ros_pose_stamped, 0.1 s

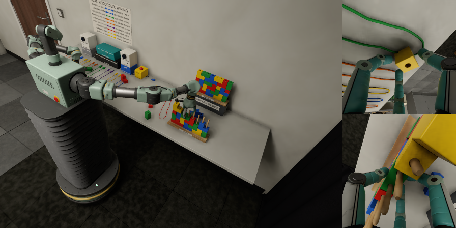R 452 -679 132, -6 -1 -100, 100 1 -6, 33, tips 0 -30 146, 15 14 144, -16 14 144. L 370 421 23, -19 15 -97, -59 -81 -1, 48, tips 0 50 147, 20 -12 147, -20 -12 147. Base. Camera -498 -1025 1069, 65 32 -69, 52 -85 10
right_pose: {position: {x: 0.4524, y: -0.6792, z: 0.1318}, orientation: {x: -0.704, y: -0.710, z: 0.024, w: 0.020}}
right_gripper: {position: 0.0328}
right_thumb: {thumb_x: 0.0000, thumb_y: -0.0305, thumb_z: 0.1463}
right_index: {index_x: 0.0153, index_y: 0.0145, index_z: 0.1436}
right_middle: {middle_x: -0.0161, middle_y: 0.0144, middle_z: 0.1441}
left_pose: {position: {x: 0.3698, y: 0.4206, z: 0.0226}, orientation: {x: -0.944, y: 0.307, z: 0.113, w: 0.041}}
left_gripper: {position: 0.0484}
left_thumb: {thumb_x: 0.0000, thumb_y: 0.0504, thumb_z: 0.1468}
left_index: {index_x: 0.0199, index_y: -0.0116, index_z: 0.1466}
left_middle: {middle_x: -0.0201, middle_y: -0.0117, middle_z: 0.1471}
base: {forward: 0.0000, left: 0.0000, turn_left: 0.000}

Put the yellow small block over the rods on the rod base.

right_pose: {position: {x: 0.4521, y: -0.6774, z: 0.1321}, orientation: {x: -0.704, y: -0.710, z: 0.023, w: 0.021}}
right_gripper: {position: 0.0181}
right_thumb: {thumb_x: 0.0000, thumb_y: -0.0180, thumb_z: 0.1423}
right_index: {index_x: 0.0121, index_y: 0.0075, index_z: 0.1414}
right_middle: {middle_x: -0.0128, middle_y: 0.0065, middle_z: 0.1418}
left_pose: {position: {x: 0.3697, y: 0.4206, z: 0.0226}, orientation: {x: -0.944, y: 0.307, z: 0.113, w: 0.041}}
left_gripper: {position: 0.0487}
left_thumb: {thumb_x: 0.0000, thumb_y: 0.0506, thumb_z: 0.1468}
left_index: {index_x: 0.0202, index_y: -0.0117, index_z: 0.1463}
left_middle: {middle_x: -0.0202, middle_y: -0.0117, middle_z: 0.1468}
